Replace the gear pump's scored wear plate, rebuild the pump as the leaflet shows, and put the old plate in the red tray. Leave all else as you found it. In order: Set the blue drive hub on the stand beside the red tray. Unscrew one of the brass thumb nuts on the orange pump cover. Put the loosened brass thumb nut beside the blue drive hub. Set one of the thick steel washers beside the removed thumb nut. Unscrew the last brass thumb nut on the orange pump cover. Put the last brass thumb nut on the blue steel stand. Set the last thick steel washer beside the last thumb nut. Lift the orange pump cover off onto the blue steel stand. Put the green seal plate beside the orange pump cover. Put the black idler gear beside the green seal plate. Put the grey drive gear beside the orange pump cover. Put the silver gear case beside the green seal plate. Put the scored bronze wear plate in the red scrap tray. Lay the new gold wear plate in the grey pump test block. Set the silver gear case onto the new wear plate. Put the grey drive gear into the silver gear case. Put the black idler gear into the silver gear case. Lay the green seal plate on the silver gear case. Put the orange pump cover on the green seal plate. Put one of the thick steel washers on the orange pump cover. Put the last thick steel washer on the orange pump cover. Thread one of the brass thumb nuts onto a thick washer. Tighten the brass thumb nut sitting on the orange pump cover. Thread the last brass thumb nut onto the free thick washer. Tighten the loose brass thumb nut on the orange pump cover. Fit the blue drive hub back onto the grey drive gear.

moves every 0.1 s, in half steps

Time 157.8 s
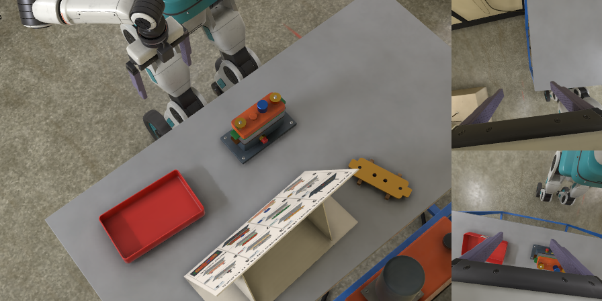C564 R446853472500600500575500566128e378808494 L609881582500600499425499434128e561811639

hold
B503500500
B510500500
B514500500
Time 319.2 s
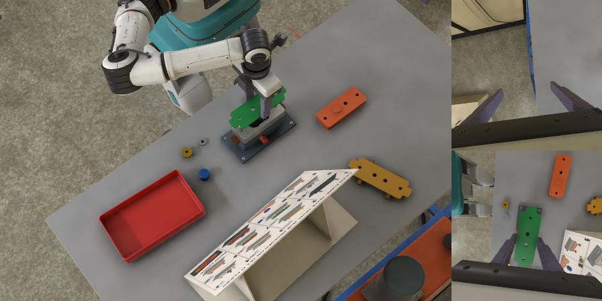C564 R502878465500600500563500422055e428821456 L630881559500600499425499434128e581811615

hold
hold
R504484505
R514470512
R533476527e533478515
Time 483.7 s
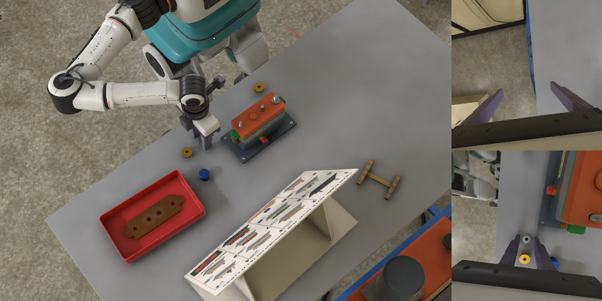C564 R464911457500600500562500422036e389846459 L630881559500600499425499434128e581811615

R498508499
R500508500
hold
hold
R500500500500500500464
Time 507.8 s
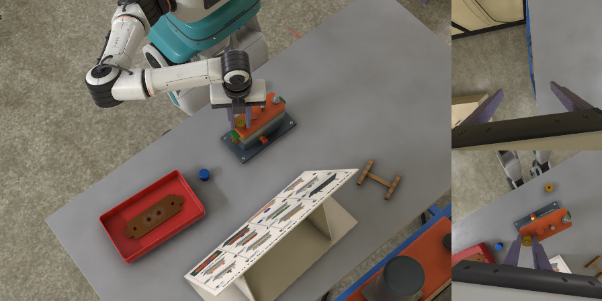C564 R491884455500600499600500495027e417830453 L630881559500600499425499434128e581811615

R500504500500606500500
R500506500500606500500
R502506501500606500500e498486506
R502504501500606500500
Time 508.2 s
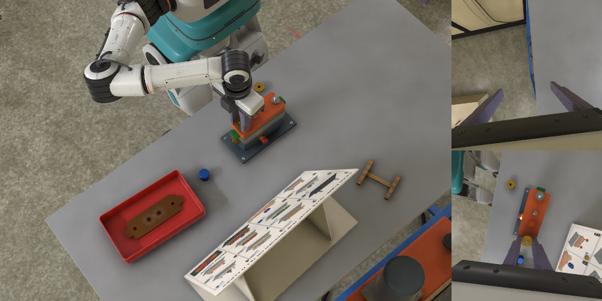C564 R491884456500600499566500425027e417827454 L630881559500600499425499434128e581811615

R502504501500606500500
R502504501500606500500
R502504501500606500500e498484506
R503504499500606500500
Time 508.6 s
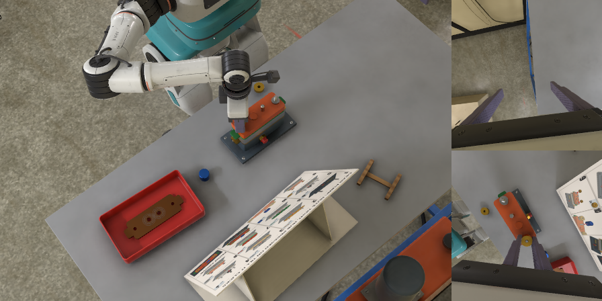C564 R491884456499600500491500400027e416824456 L630881559500600499425499434128e581811615

R503504499500606500500
R503504499500606500500e497484508
R503504499500606500500
R503504499500606500500
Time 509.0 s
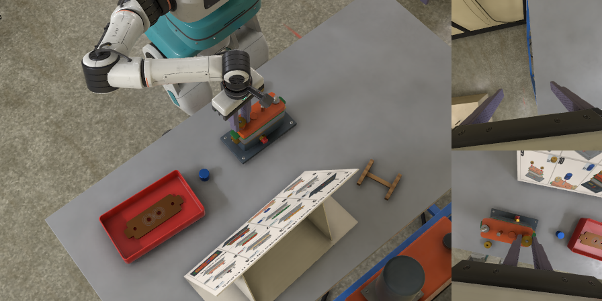C564 R491884457499600500422500438027e416821457 L630881559500600499425499434128e581811615

R503504499500606500500e499482509
R503504499500606500500
R503504499500606500500
R501504498500606500500
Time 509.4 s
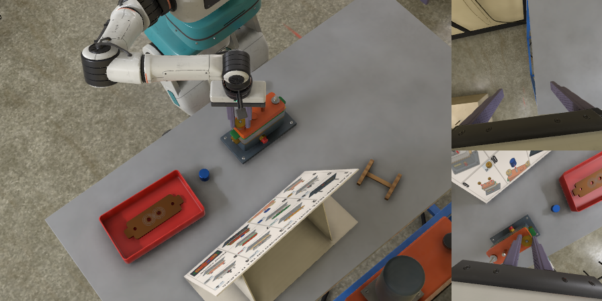C564 R491884457500600501401500514027e416817459 L630881559500600499425499434128e581811615

R501504498500606500500e501478513
R501504498500606500500
R501504498500604500500
R501504498500590500500
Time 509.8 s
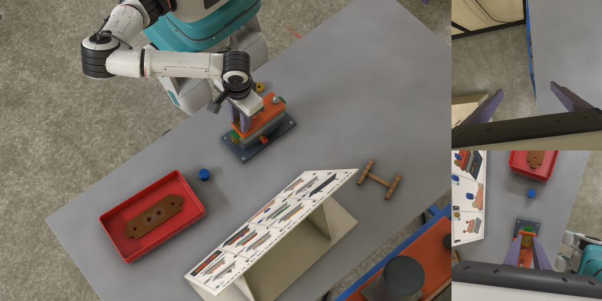C564 R492884456500600501439500580027e417813461 L630881559500600499425499434128e581811615

R501504498499570502500
R500504500500546500500
R500504500500524500500
R500504500500510500500
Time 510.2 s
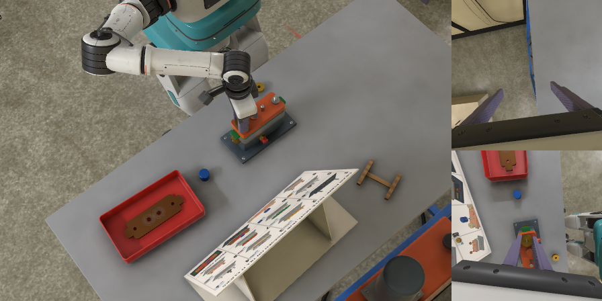C564 R492884456500600500465500594027e417811463 L630881559500600499425499434128e581811615

hold
hold
R500504500500500500515
R500504500500500500514
hold
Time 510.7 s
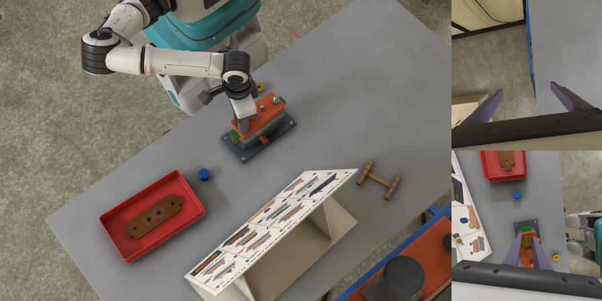C564 R492884456500600501466500594037e417811463 L630881559500600499425499434128e581811615

hold
hold
hold
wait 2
R500500500500472500500
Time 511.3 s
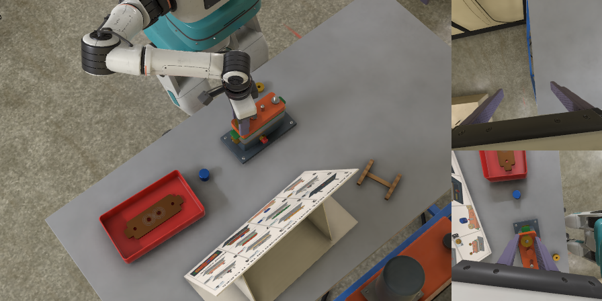C564 R492885456500600500466500594041e417811463 L630881559500600499425499434128e581811615

R500500500500442500500e501506496
R500500500500420500500
R500498500500404500500
R500500500500398500500
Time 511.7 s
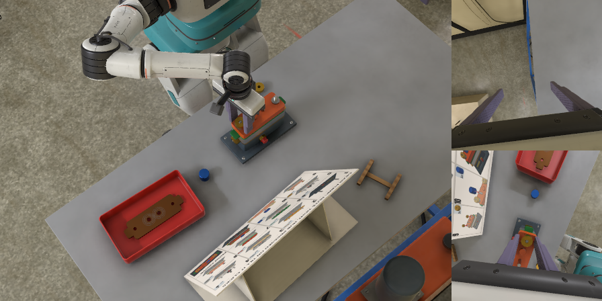C564 R492884456500600501420500560041e417814461 L630881559500600499425499434128e581811615

R500500500500398500500
R500500500500396500500e500514493
R500500500500396500500
R500500500500396500500
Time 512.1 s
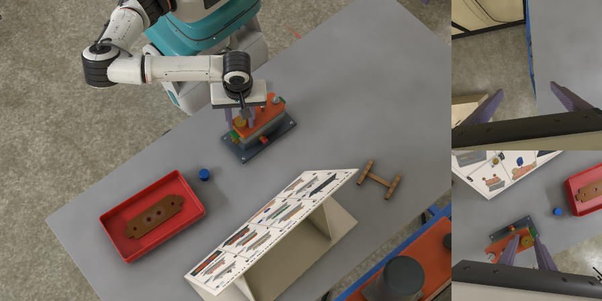C564 R492884456499600500401499485041e417818459 L630881559499600499425499434128e581811615

R500500500500398500500
R498500499500398500500e497512493
R500500500500396500500
R500500500500396500500
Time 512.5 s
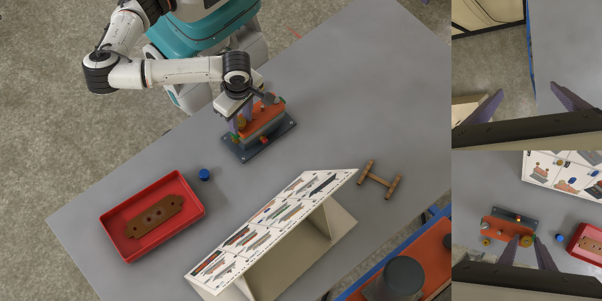C564 R491884456499600500442499419041e417821457 L630881559500600499425499434128e581811615

R500500500500396500500
R500500500501396498500e498512496
R498500499500398500500
R498498499500398500500
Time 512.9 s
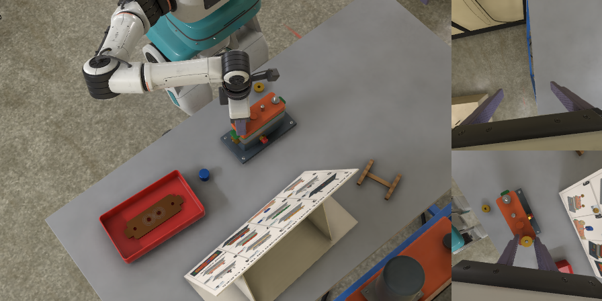C564 R491884456500600499518499402041e416825455 L630881559499600499425499434128e581811615

R500500500500396500500
R500500500500396500500e502508497
R500500500500398500500
R502500501500398500500
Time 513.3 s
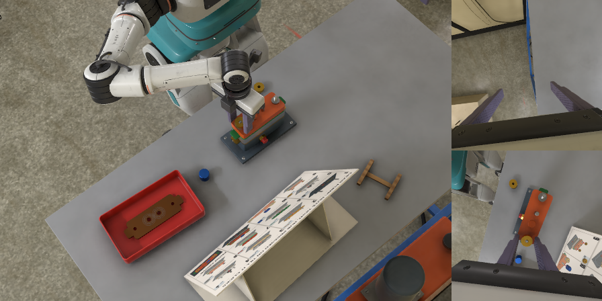C564 R491884456501600499583499444041e417827454 L630881559500600499425499434128e581811615

R500500500500396500500
R500500500499396502500e502508497
R500500500499396502500
R500500500500396500500
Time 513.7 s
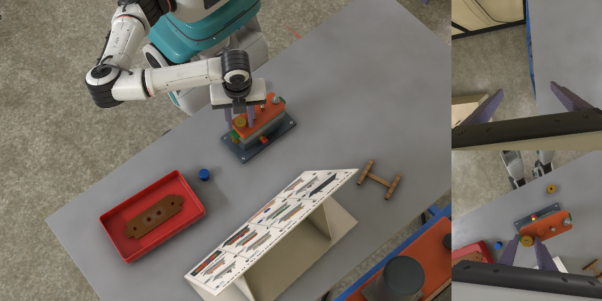C564 R491884455500600499598500520041e417830453 L630881559500600499425499434128e581811615

R498500499502398501500e502508497
R498500499500398500500
R500500500500400500500
R500500500500412500500
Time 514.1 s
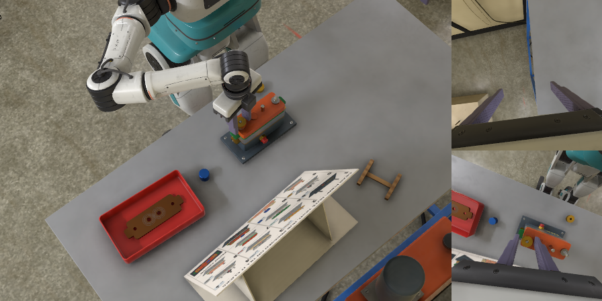C564 R491884455501600500555499583041e418833452 L630881559500600499425499434128e581811615

R502500501500430500500
R500500500500454500500e502498501
R500500500499472502500
hold
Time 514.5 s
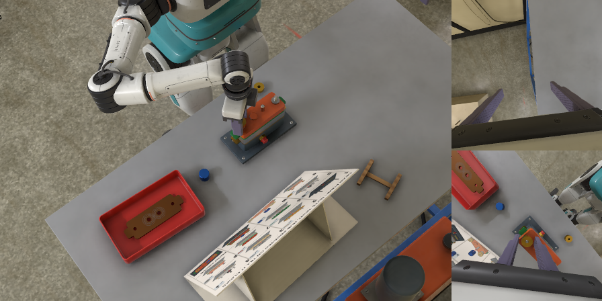C564 R492884456500600500519500598041e418833452 L630881559499600499425499434128e581811615

R500500500500498500500
hold
hold
R500500500500500500460
hold
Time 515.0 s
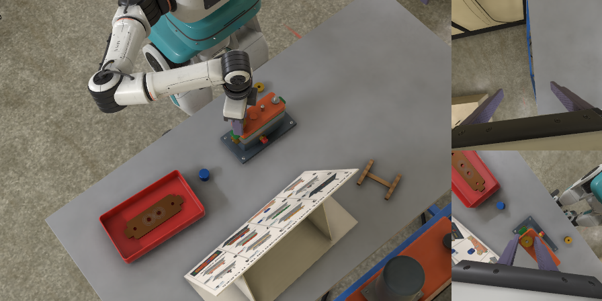C564 R492884456500600500518500598041e418833452 L630881559500600499425499434128e581811615

hold
hold
hold
hold
R501500498498522499500
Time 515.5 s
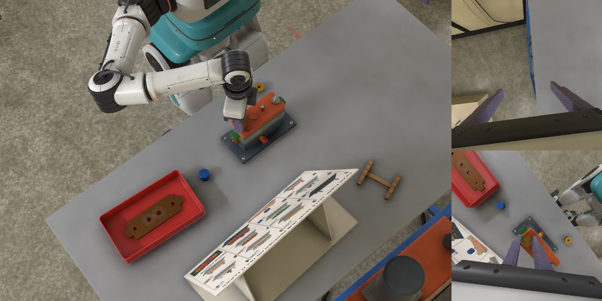C564 R492884456500600501518499598029e418833452 L630881559500600499425499434128e581811615

R501500498498548499500
R501500498500574500500
R501500498500594500500
R501502498500604500500e497486505
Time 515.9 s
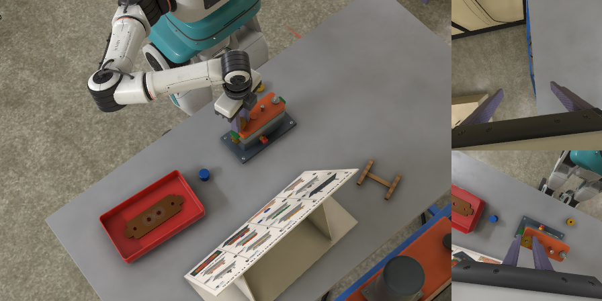C564 R491884456500600500565500576029e418833452 L630881559500600499425499434128e581811615

R501502498500606500500
R501502498500606500500
R501502498500606500500e498486503
R501502498500606500500
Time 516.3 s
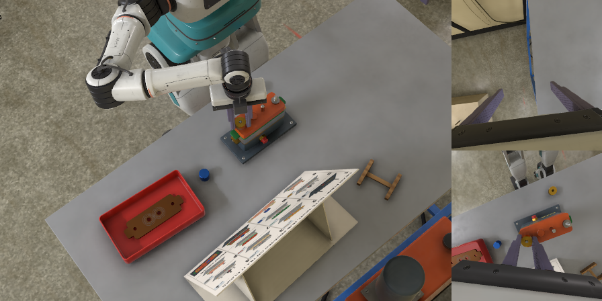C564 R491884456500600500600500505029e417830453 L630881559500600499425499434128e581811615

R501502498500604500500
R500502500499604502500
R500502500500606500500e498484506
R500502500500606500500
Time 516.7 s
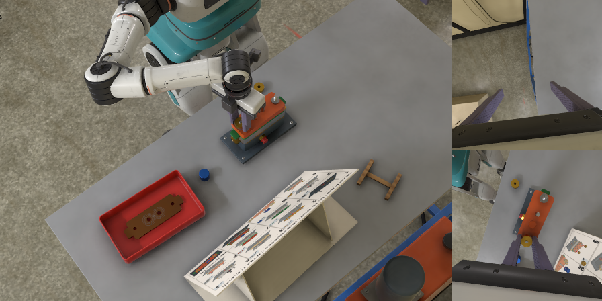C564 R491884456500600500572500431029e417827454 L630881559500600499425499434128e581811615

R498502499500604500500
R498502499500604500500e498486506
R500504500500606500500
R500504500500606500500
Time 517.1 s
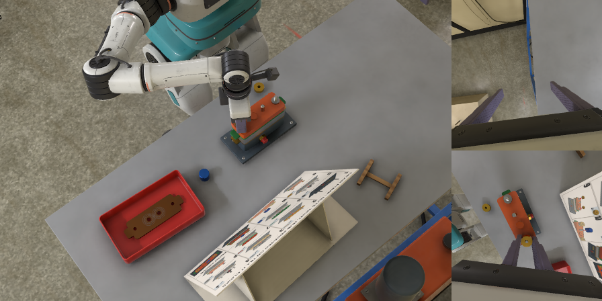C564 R491884456500600500500500400029e416824455 L630881559500600499425499434128e581811615

R500504500502604501500e502484508
R500504500502604501500
R500504500500604500500
R500504500500604500500
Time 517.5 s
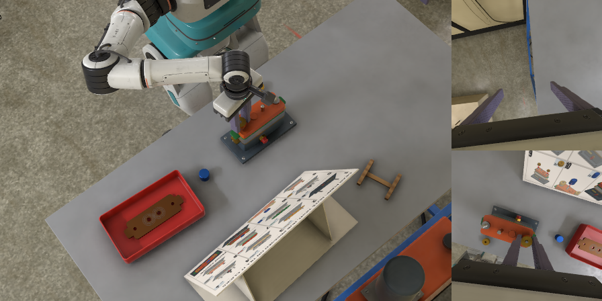C564 R491884456500600500428500430029e416821457 L630881559500600499425499434128e581811615

R502504501500606500500e502482508
R502504501500606500500
R502504501500604500500
R502504501500604500500e502482511
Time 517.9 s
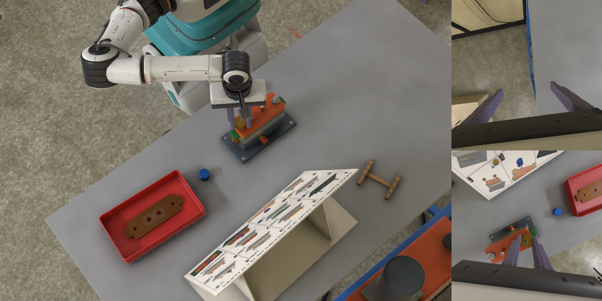C564 R491884456500600500400500504029e416817459 L630881559500600499425499434128e581811615

R502504501500604500500
R502504501500606500500
R502504501500602500500
R502504501500588500500e502480511
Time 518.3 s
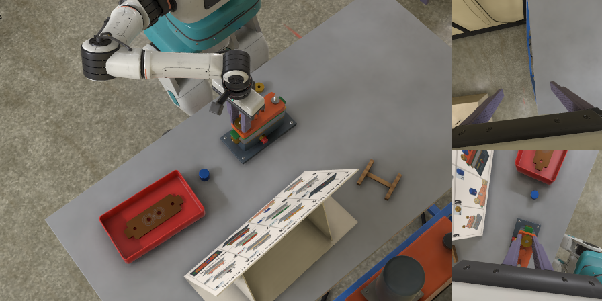C564 R492884456500600500433500574029e417814461 L630881559500600499425499434128e581811615

R502506501501570498500
R503506502500544500500
R503506502500522500500
R503506502501510498500
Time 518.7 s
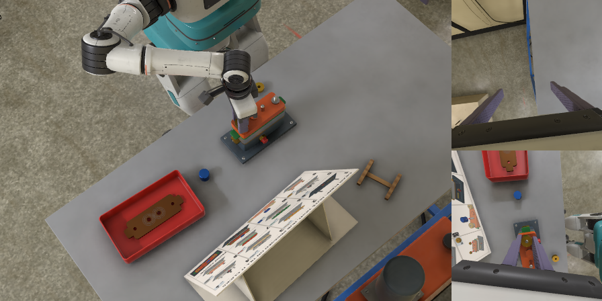C564 R492884456500600500465500594029e417811463 L630881559500600499425499434128e581811615

hold
hold
R503506502500498500514
R503506502500498500512
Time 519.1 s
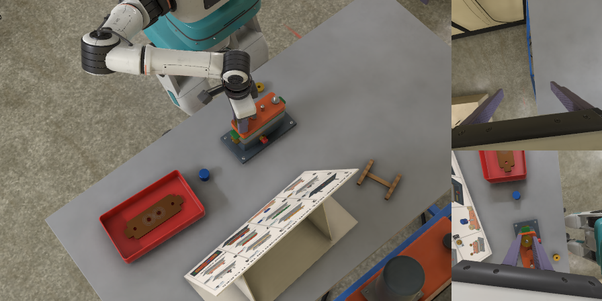C564 R492884456500600500467500594029e417811463 L630881559500600499425499434128e581811615

hold
hold
hold
hold
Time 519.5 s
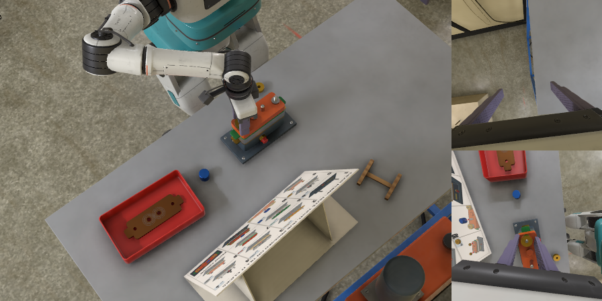C564 R492885456500600500466500594041e417811463 L630881559500600499425499434128e581811615

hold
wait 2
R498498499500472500500
R498498499500442500500
R500500500500420500500
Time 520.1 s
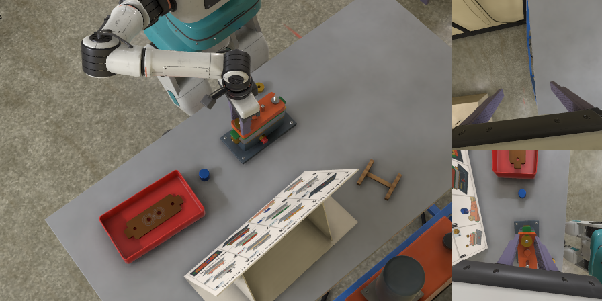C564 R492885456500600500447500585041e417813462 L630881559500600499425499434128e581811615

R500502500500404500500e499514490
R500502500500398500500
R500500500500396500500
R501500498500396500500
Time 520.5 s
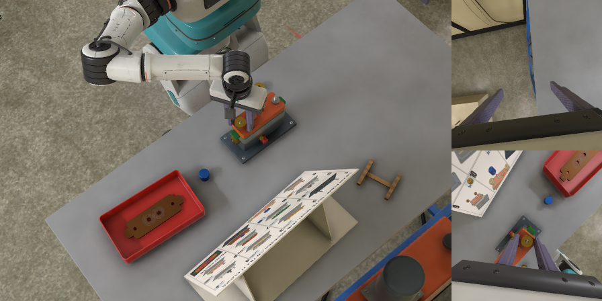C564 R492885456500600500403500524041e416816459 L630881559500600499425499434128e581811615

R503500499500398500500
R500500500500398500500e502512494
R500500500500396500500
R500498500500396500500
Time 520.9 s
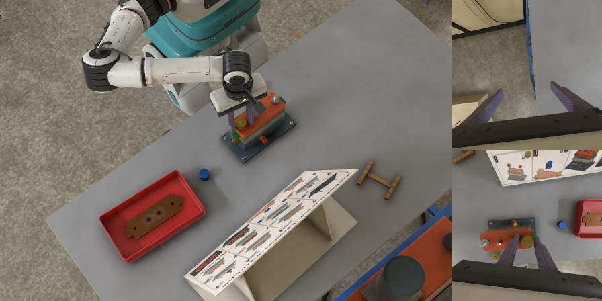C564 R491885456500600500415500447041e417820457 L630881559500600499425499434128e581811615

R498498499500396500500
R500500500500396500500e501512496
R500500500500398500500
R500500500500398500500
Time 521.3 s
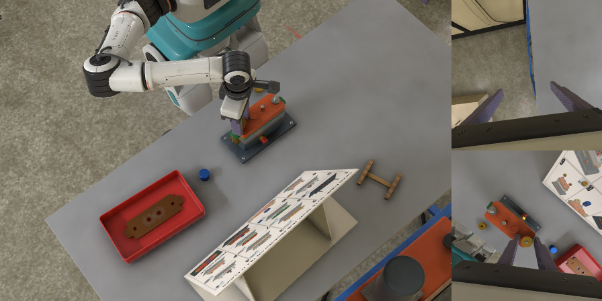C564 R491885456500600500478500402041e417823456 L630881559499600499425499434128e581811615

R500500500500396500500e502510494
R500500500500396500500
R500500500500396500500
R500500500500398500500
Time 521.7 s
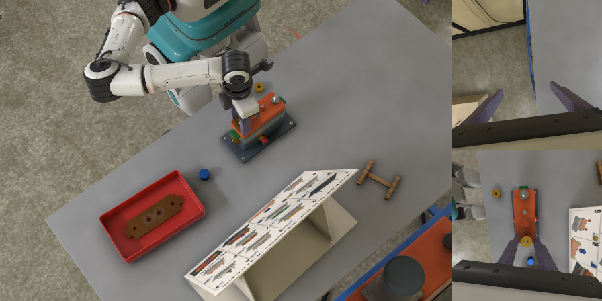C564 R491885456500600499555499416041e417827454 L630881559500600499425499434128e581811615

R500500500500398500500e502508497
R500500500500396500500
R500500500500396500500
R500500500500396500500
